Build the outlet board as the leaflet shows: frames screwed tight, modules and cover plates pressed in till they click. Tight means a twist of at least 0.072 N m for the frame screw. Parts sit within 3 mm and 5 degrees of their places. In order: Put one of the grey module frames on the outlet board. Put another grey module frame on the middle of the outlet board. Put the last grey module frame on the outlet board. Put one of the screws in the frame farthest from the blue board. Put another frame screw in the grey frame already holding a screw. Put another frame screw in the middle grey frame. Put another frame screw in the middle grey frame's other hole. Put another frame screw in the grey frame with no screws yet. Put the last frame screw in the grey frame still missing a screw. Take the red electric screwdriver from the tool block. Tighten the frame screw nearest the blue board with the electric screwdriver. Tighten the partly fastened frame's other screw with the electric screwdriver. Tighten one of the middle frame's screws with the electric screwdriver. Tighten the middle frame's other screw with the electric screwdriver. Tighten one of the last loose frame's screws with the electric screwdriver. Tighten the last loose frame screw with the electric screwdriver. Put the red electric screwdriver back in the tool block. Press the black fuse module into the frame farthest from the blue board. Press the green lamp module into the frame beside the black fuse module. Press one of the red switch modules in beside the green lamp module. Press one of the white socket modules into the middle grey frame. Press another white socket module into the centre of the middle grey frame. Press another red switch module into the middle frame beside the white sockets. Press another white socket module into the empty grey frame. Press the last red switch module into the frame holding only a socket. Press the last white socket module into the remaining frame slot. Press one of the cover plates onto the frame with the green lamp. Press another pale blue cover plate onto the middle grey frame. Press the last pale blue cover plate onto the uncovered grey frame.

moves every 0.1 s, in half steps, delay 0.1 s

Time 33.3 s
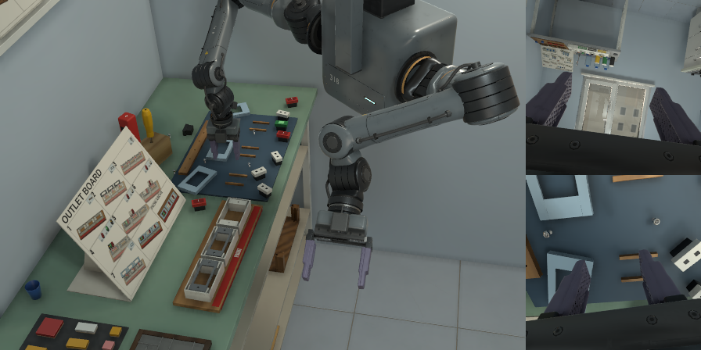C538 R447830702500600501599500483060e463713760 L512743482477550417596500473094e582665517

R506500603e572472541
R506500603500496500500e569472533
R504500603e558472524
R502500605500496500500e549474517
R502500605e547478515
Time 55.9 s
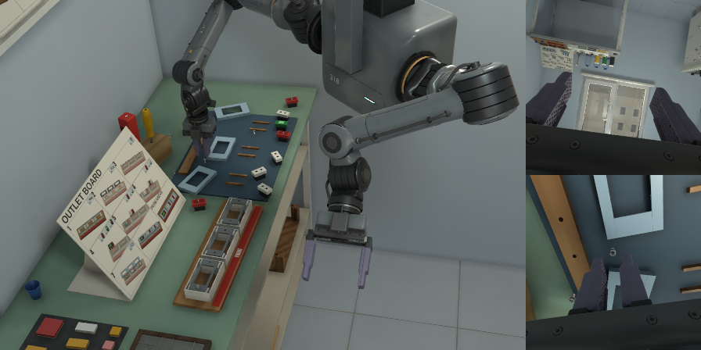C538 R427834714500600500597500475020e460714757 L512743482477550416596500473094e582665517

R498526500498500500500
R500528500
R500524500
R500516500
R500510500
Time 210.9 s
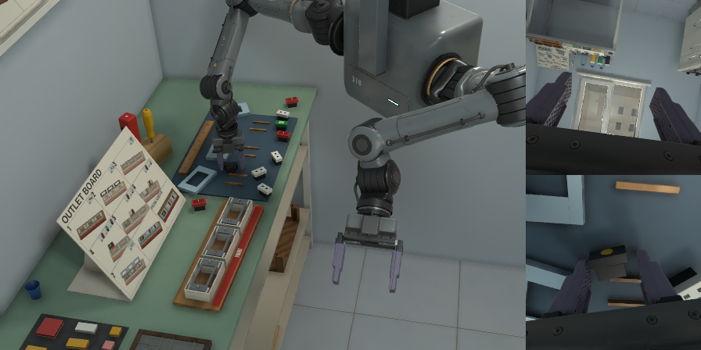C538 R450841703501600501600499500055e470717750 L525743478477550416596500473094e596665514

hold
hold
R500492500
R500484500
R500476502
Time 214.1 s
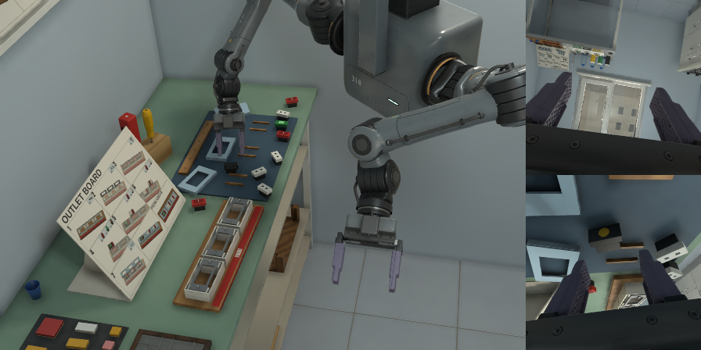C538 R450830703499587451600498496060e490709764 L525743479477550416596500473094e595665514

R507502452532510497500
R507502452530510497505
R507502452531512495500
R506502454533512495500
R506504460530510497500
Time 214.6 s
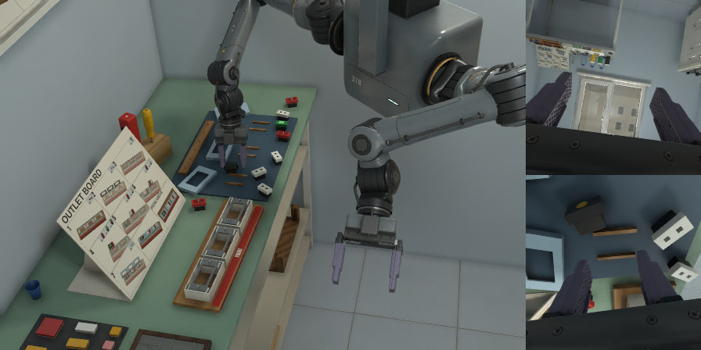C538 R452831692498597476599498486055e477713756 L525743479477550416596500473094e595665514

R505508468526508497500
R504514476518504498500
R502518482508502499500
R503514492
hold
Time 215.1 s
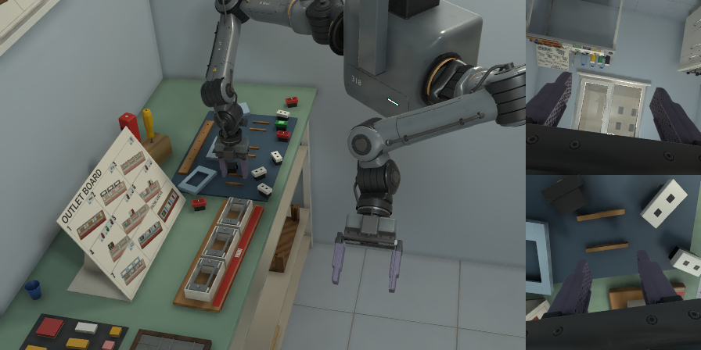C538 R453834682500600499598500478055e462719742 L525743478477550416596500473094e595665514

hold
hold
R493488505500502500505
R485478513500506502500
R469482529500516502500
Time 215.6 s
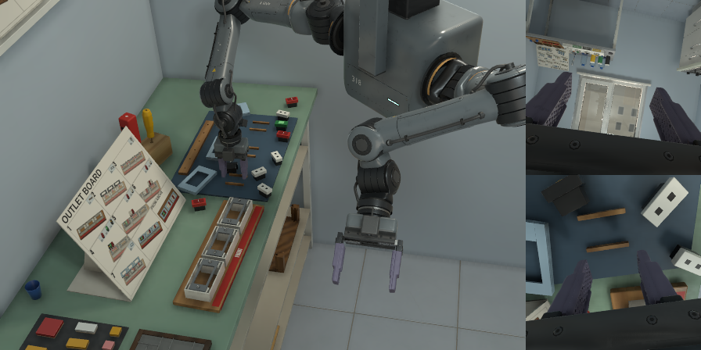C538 R452832683500600499597500477055e462719742 L525743478477550416596500473094e595665514

R452494543498524502500
R438498554498528504497
R436498558498528504500
R445502551498526504500
R456506542498524504500
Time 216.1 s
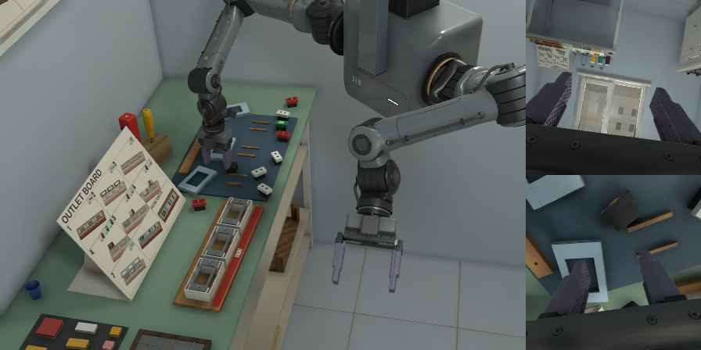C538 R438831696497600498589502455060e468716748 L525743479477550417596500473094e596665514

R471512529498516502500
R484518515
R493512505
hold
hold
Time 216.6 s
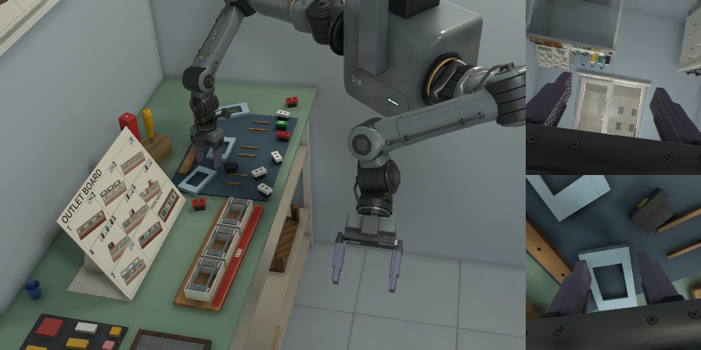C538 R432834701496600497584502446057e469716749 L525743478477550416596500473094e595665514

R500500500
hold
hold
hold
R500502498
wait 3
R502510500500500498500
R502522500498500496500
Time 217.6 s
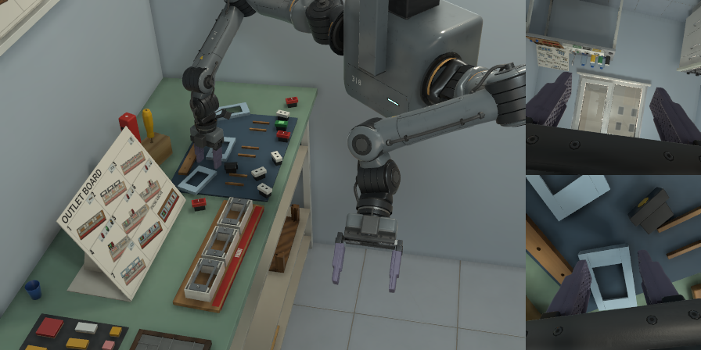C538 R432834701495600497584502446057e468716749 L525743479477550416596500473094e595665514

R500524500
R498518500
R498514500
R500510500
hold
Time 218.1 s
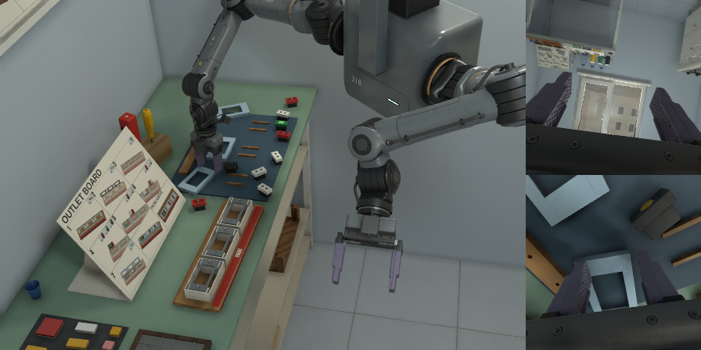C538 R432839701497600496584500446057e466718747 L525743479477550416596500473094e595665514

R500502500
R500502500500500500460
R500502500500500500460
R500500500500500500460
hold
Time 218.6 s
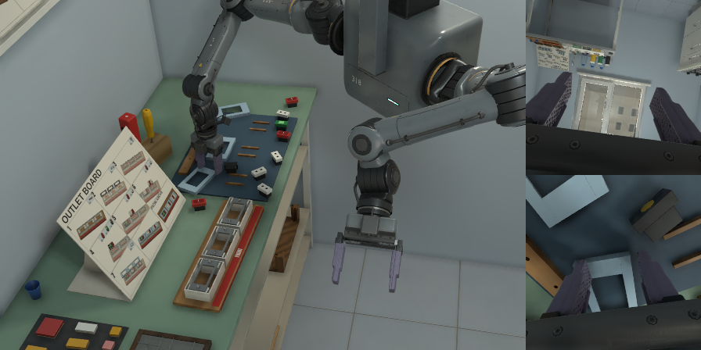C538 R432840701497600496584500446057e466719746 L525743479477550416596500473094e595665514

hold
R500500500500500500460
R500500500500500500466
hold
hold
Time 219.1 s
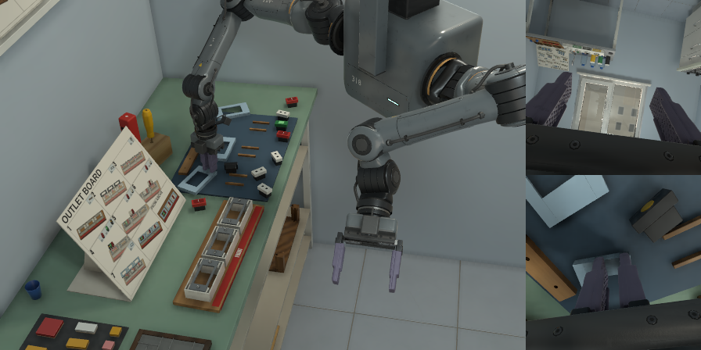C538 R432840701497600496584500446017e466718746 L525743479477550416596500473094e595665514

hold
R500498500
R500492500
R500484498
R500472498
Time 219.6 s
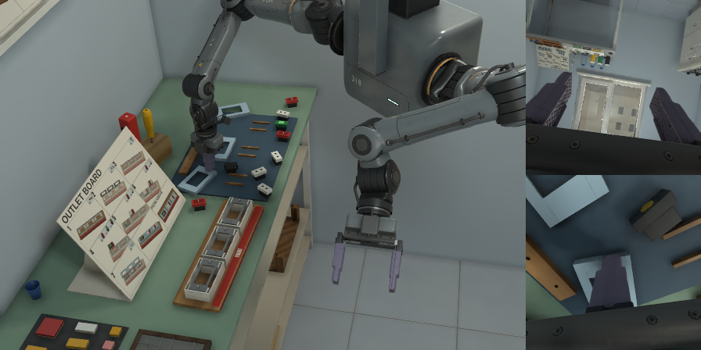C538 R432839701497600497584500446000e466718747 L525743479477550416596500473094e595665514

R500464500
R500466502
R500474500
R500488500
hold
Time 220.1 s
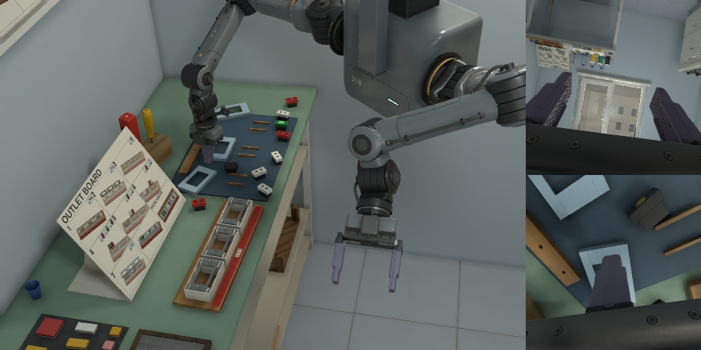C538 R432832701497600496584500446000e469716750 L525743479477550416596500473094e595665514

hold
R500500500500500500540
R500500500500500500540
R500500500500500500540
R500500500500500500540
R500500500500500500540
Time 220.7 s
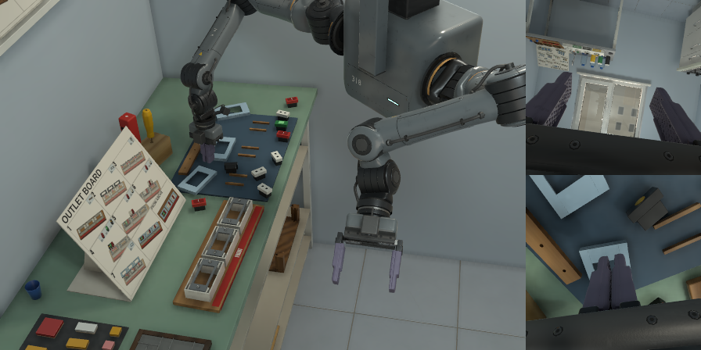C538 R432831701497600496584500446006e469716750 L525743479477550416596500473094e595665514

R500500500500500500529
hold
hold
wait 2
R500506500
R500510500498498502500
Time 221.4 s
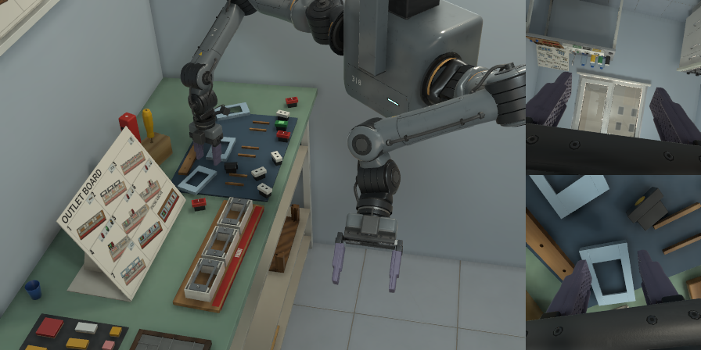C538 R432831701497600496584500446057e469716750 L525743479477550416596500473094e595665514

R500514500
R502514500500500500500
R500508498
R498502500
hold
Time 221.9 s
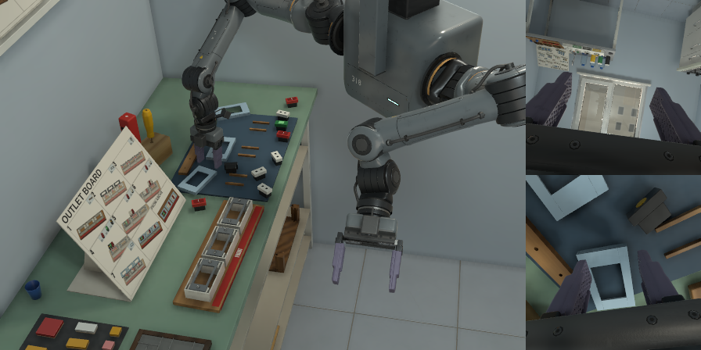C538 R432834701497600496585500447057e469716749 L525743478477550416596500473094e595665514

hold
R500512502
R500522504
R502524502500500498500
R500520498
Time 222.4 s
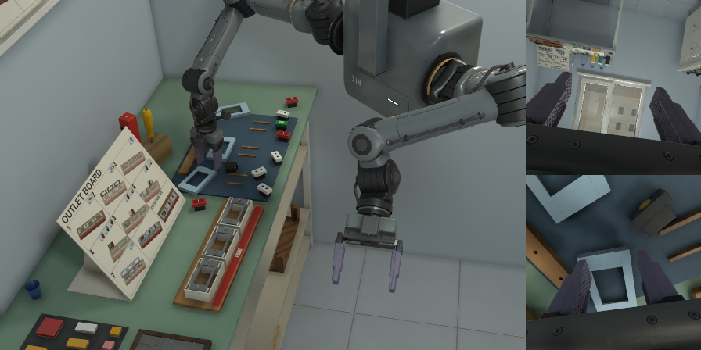C538 R432836701497600496585500447057e468717748 L525743479477550416596500473094e595665514

R500514498
R502510500
hold
R500502500
R500500500500500500460
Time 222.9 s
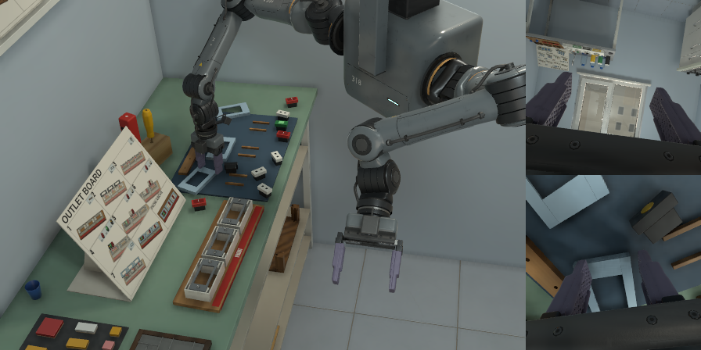C538 R432840701498600496585500447057e466719747 L525743479477550416596500473094e595665514

R500500500500500500460
R500500500500500500460
hold
R500500500500500500460
R500500500500500500463
hold
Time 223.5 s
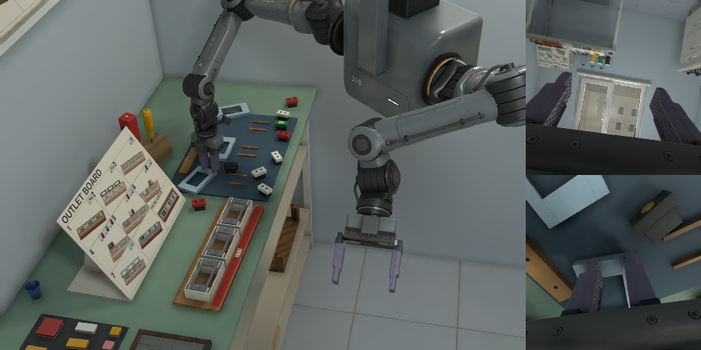C538 R432840701498600496585500447023e466719747 L525743479477550416596500473094e595665514

hold
hold
hold
hold
R500492500
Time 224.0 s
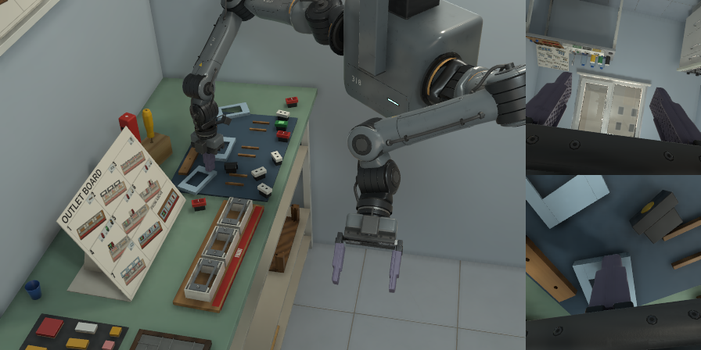C538 R432840701498600496585500447000e466719747 L525743479477550416596500473094e595665514

R500484500
R500472500
R500462500
R500464500
R500474500
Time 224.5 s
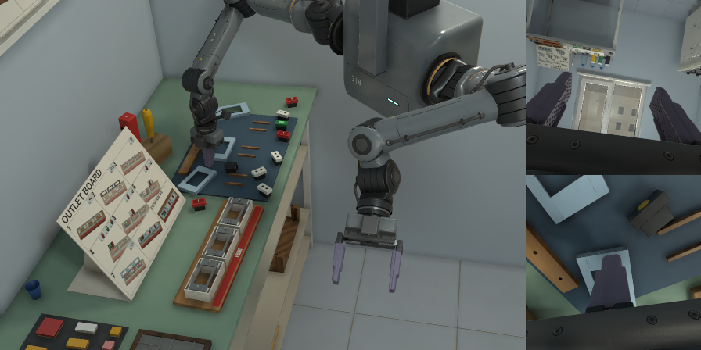C538 R432834701497600496585500447000e469716749 L525743479477550416596500473094e595665514

R500486500
hold
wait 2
R500500500500500500540
R500500500500500500540
R500500500500500500540
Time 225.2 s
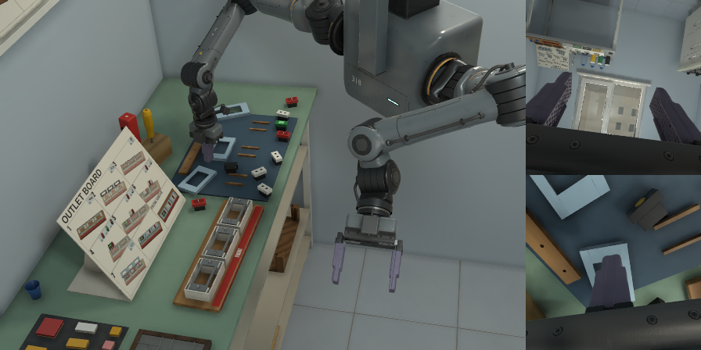C538 R432831701498600496585500447000e470715751 L525743479477550416596500473094e595665514

R500500500500500500540
R500500500500500500540
R500500500500500500526
hold
hold
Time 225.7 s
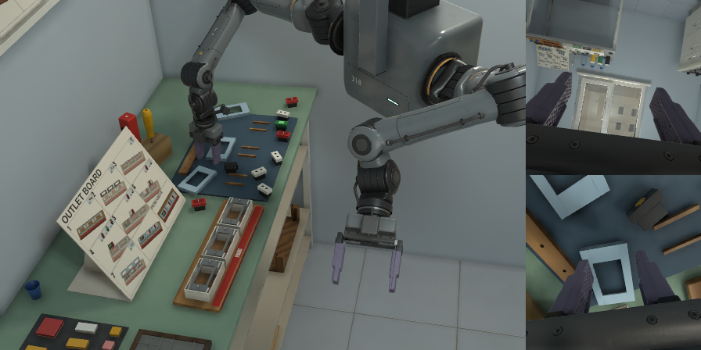C538 R432831701497600496585500447057e470715751 L525743479477550416596500473094e595665514

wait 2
R500506500
R502512502500500502500
R502514502
R502512500
R498508500
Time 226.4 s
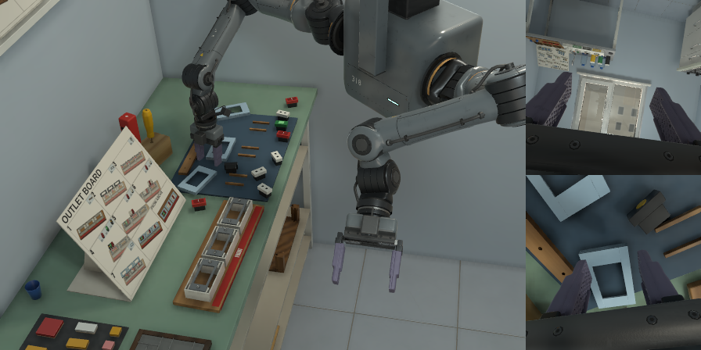C538 R432832701497600496585500447057e470716750 L525743479477550416596500473094e595665514

R498502500
hold
hold
R498512498
R498524498500500498500
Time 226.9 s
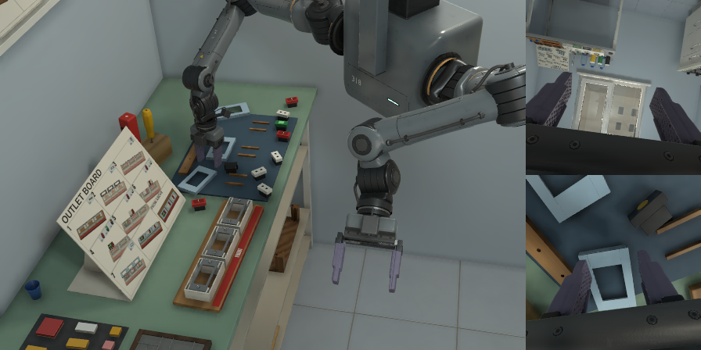C538 R432834701497600496585501447057e469716750 L525743479477550416596500473094e595665514

R500526498
R500522498
R500516500
R500510500e493500493
Re494496495
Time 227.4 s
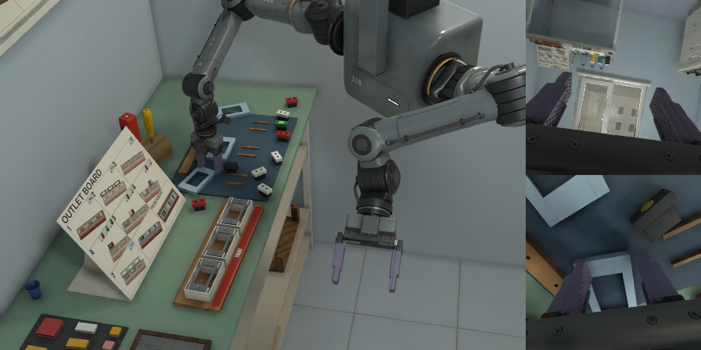C538 R432840701498600496585500447057e467719747 L525743479477550416596500473094e595665514

R500502498
R502502500
hold
R500500500500500500460
R500500500500500500460
R500500500500500500460
hold
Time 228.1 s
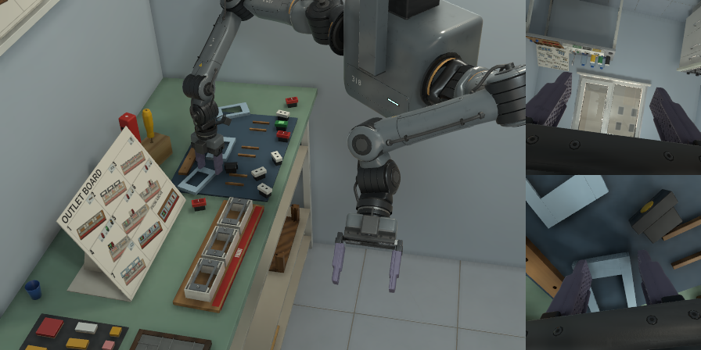C538 R432840701498600496585500447057e466718746 L525743479477550416596500473094e595665514

hold
R500500500500500500460
R500500500500500500466
hold
hold
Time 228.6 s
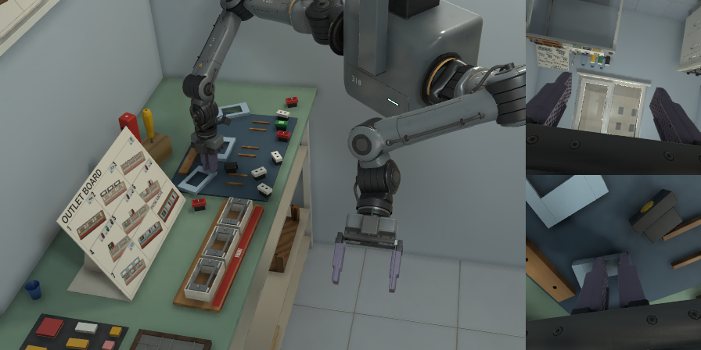C538 R432840701498600496585500447017e466718746 L525743479477550416596500473094e595665514

hold
hold
hold
R500498500
R500492500
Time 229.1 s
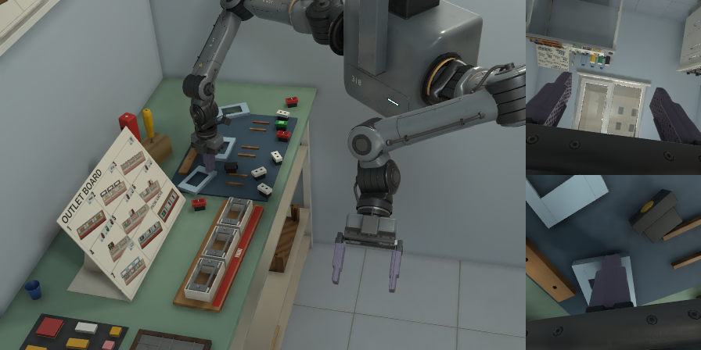C538 R432840701498600496585500447000e466718746 L525743479477550416596500473094e595665514

R500482500
R498472500
R498464500
R500466502
R502474502
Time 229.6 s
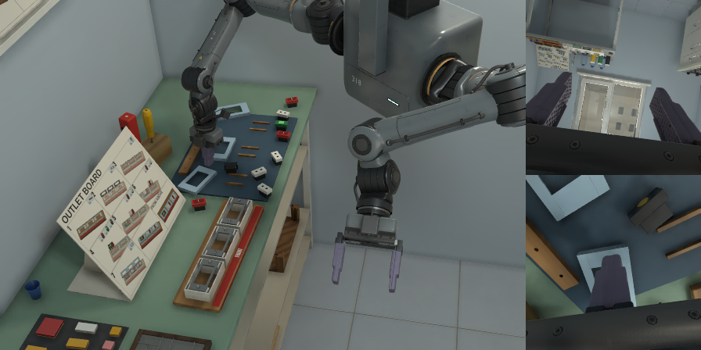C538 R432833701497600496585500447000e468716749 L525743479477550416596500473094e596665514

R502486500
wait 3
R500500500500500500540
R500500500500500500540
R500500500500500500540
R500500500500500500540
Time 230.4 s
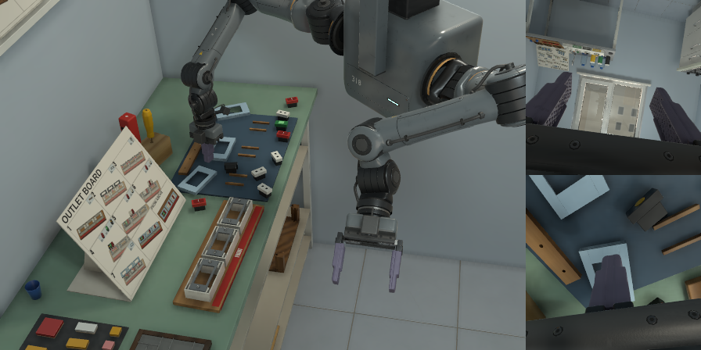C538 R432831701498600496585500447000e470715750 L525743479477550416596500473094e595665514

R500500500500500500540
R500500500500500500540
R500500500500500500534
hold
hold
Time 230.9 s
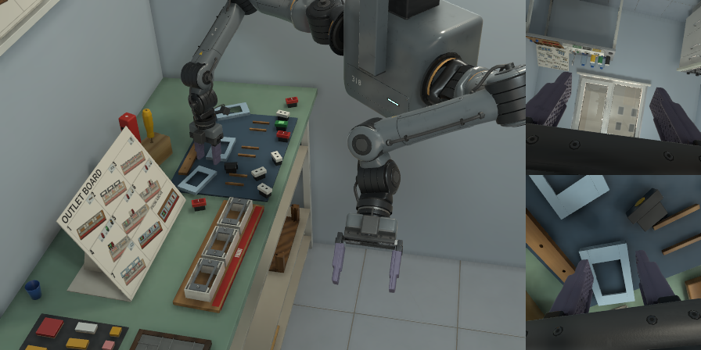C538 R432831701498600496585500447058e470715750 L525743479477550416596500473094e595665514

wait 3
R500504502
R500510502
R500514502
R500514500
R500510500
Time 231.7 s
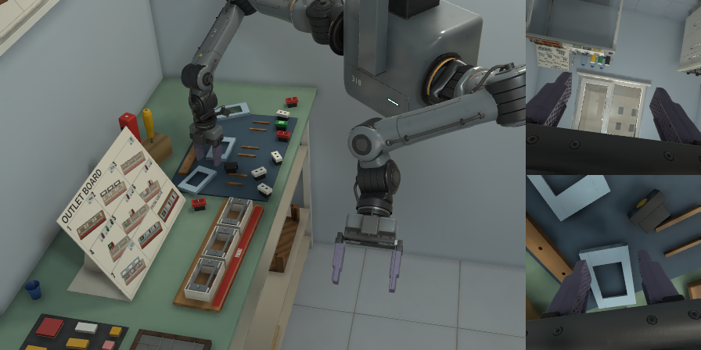C538 R432832701497600496585500447058e469716750 L525743479477550416596500473094e595665514

hold
R500500500
hold
R500502500
R500510500
R500520500
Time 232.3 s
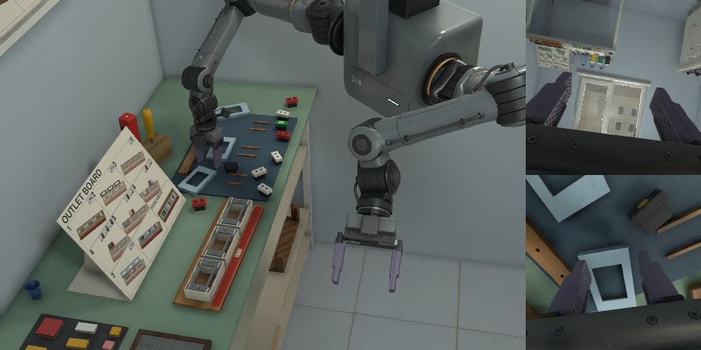C538 R432834701497600496585500447058e469716749 L525743479477550416596500473094e595665514

R500524500
R498520498
R498514500
R500508498
R500504498
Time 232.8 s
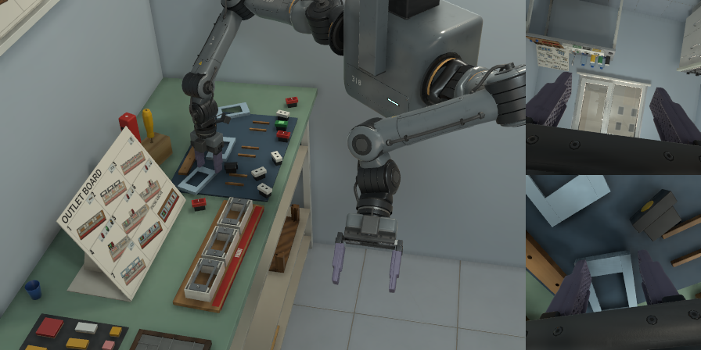C538 R432839701498600496585500447058e466718747 L525743479477550416596500473094e595665514

hold
R500502500
R500502500500500500460
R500500500500500500460
R500500500500500500460
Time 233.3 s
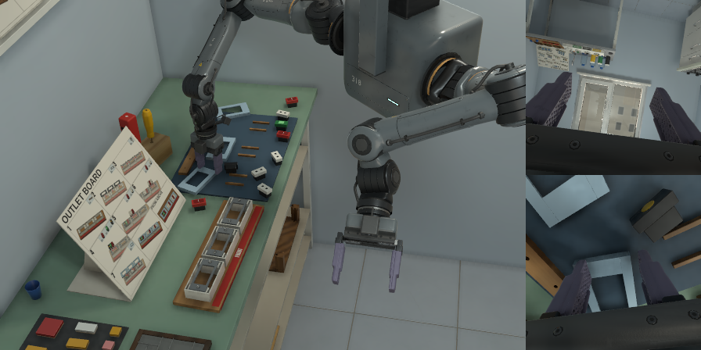C538 R432840701498600496585500447058e466718746 L525743479477550416596500473094e595665514

hold
hold
R500500500500500500460
R500500500500500500467
hold
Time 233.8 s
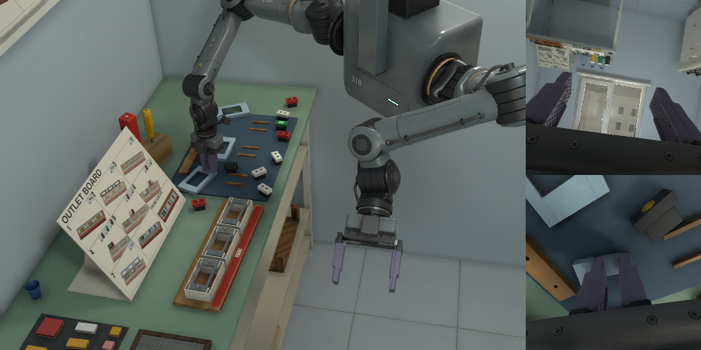C538 R432840701498600496585500447018e466718746 L525743479477550416596500473094e595665514

hold
hold
R500498500
R500492500
R500484500
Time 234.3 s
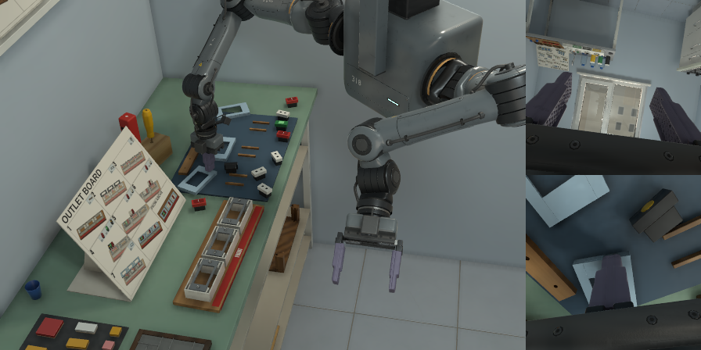C538 R432840701498600496585500447000e466718747 L525743479477550416596500473094e595665514

R500472500
R500464500
R500466502
R500474500
R500486500
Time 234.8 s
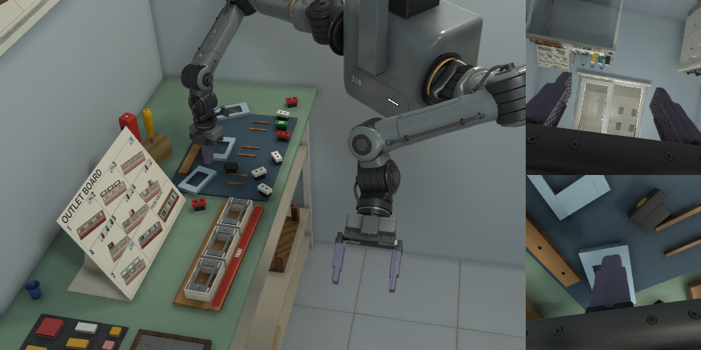C538 R432832701497600496585500447000e469716750 L525743479477550416596500473094e596665514

hold
hold
R500500500500500500540
R500500500500500500540
R500500500500500500540
R500500500500500500540
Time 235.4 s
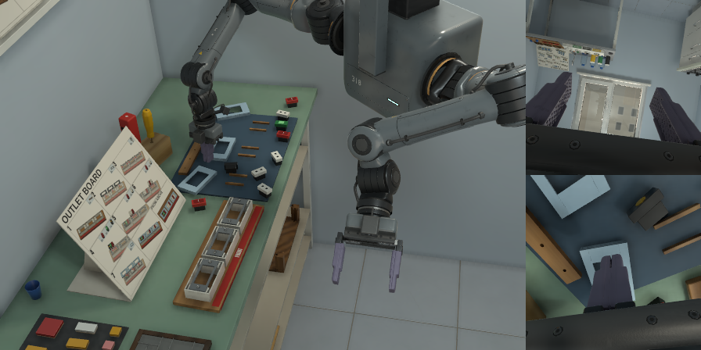C538 R432831701497600496585500447008e470715750 L525743479477550416596500473094e595665514

R500500500500500500540
R500500500500500500528
hold
hold
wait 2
R502506500
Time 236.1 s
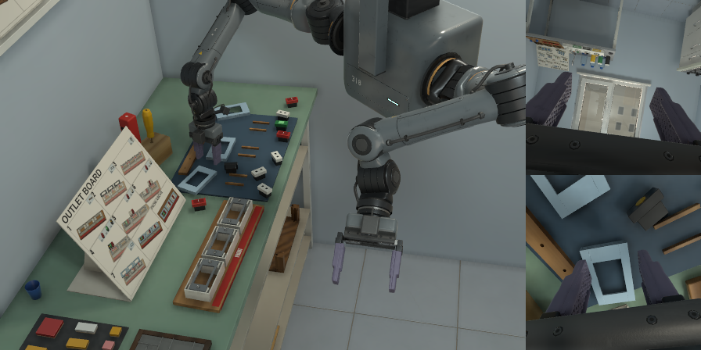C538 R432831701497600496585500447057e470715750 L525743479477550416596500473094e595665514

R502512502
R500514500
R500512500
R500508500
hold
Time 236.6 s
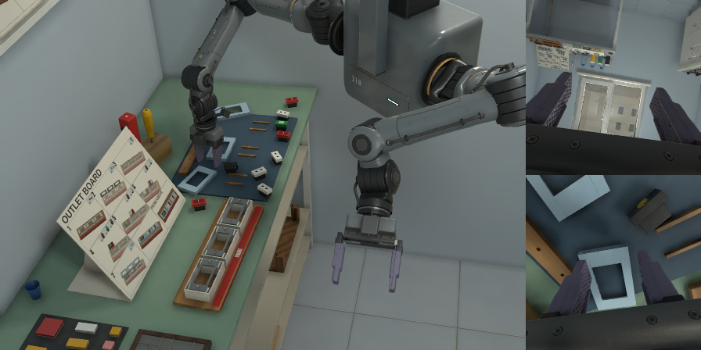C538 R432834701498600496585500447057e469716750 L525743478477550416596500473094e595665514

hold
hold
R500512500
R500522502
R500524500
R500520498
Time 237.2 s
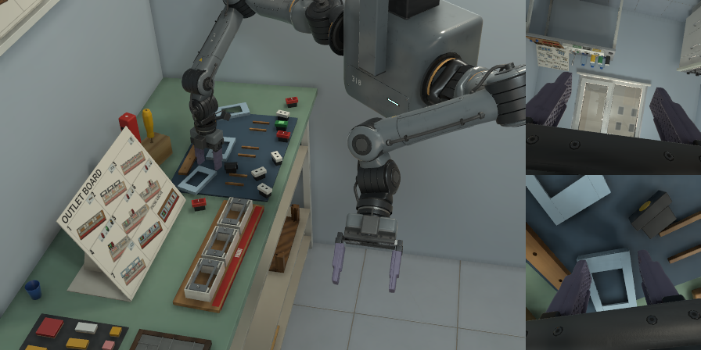C538 R432836701498600496585500447057e468717748 L525743478477550416596500473094e595665514

R500514500
R500510500
hold
R500502500
R500502500500500500460
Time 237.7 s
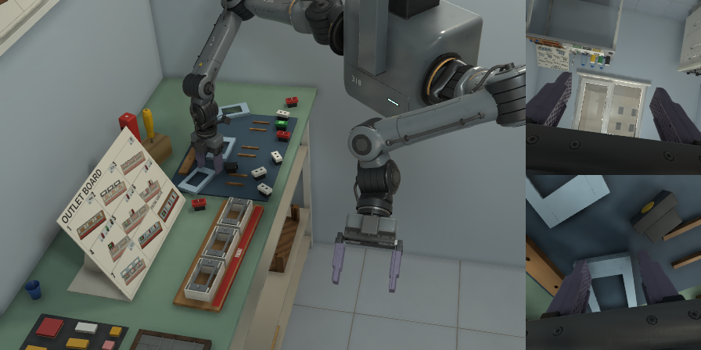C538 R432840701497600496585500447057e467718747 L525743479477550416596500473094e595665514

R500500500500500500460
R500500500500500500460
hold
R500500500500500500460
R500500500500500500466
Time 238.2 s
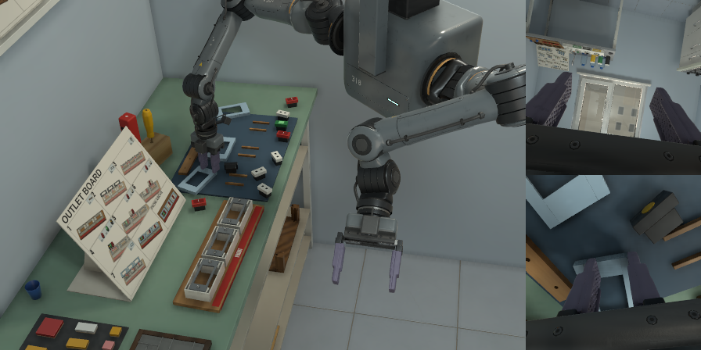C538 R432840701497600496585500447027e466718747 L525743479477550416596500473094e595665514

hold
hold
R500498500
R500492500
R500482500
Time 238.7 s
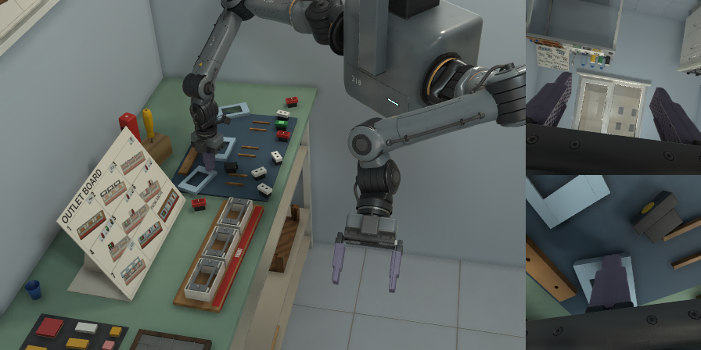C538 R432840701497600496585500447000e467718747 L525743479477550416596500473094e595665514

R500472500
R498464500
R500468502
R500474502
R500486500
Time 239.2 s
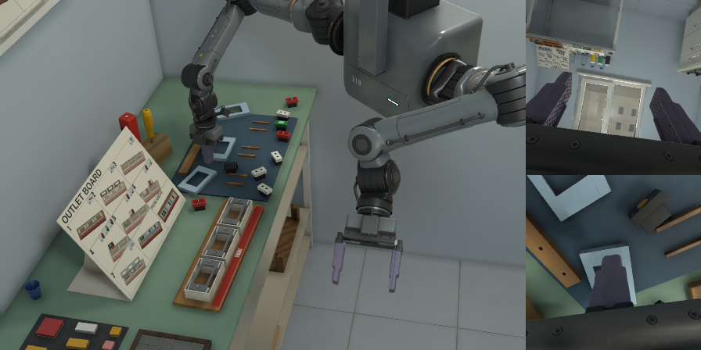C538 R432832702497600496585500447000e469716750 L525743479477550416596500473094e596665514

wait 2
R500500500500500500540
R500500500500500500540
R500500500500500500540
R500500500500500500540
R500500500500500500540
R500500500500500500540
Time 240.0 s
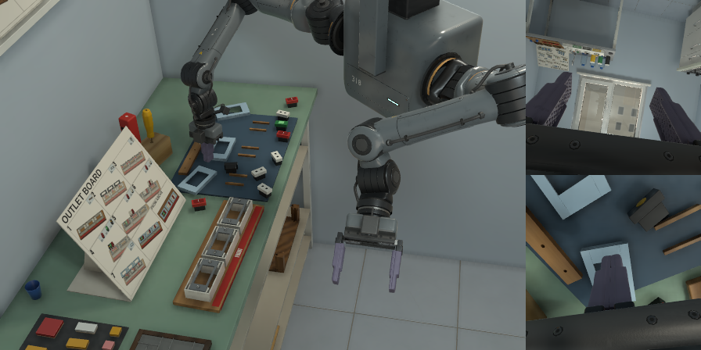C538 R432831701497600496585500447006e470715751 L525743479477550416596500473094e595665514

R500500500500500500536
hold
hold
hold
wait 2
R506500505494496501500
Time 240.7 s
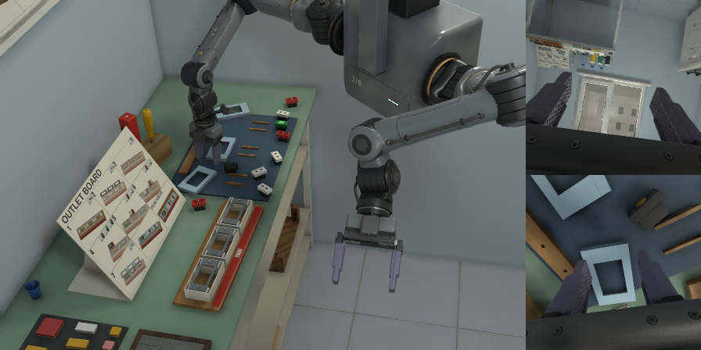C538 R432831701497600496585500447057e470715751 L525743479477550416596500473094e595665514

R509498507488490503500
R517498514483486504500
R521498514479482506500
R523498514475478508500
R521498516475478508500e549490531 Le500500500
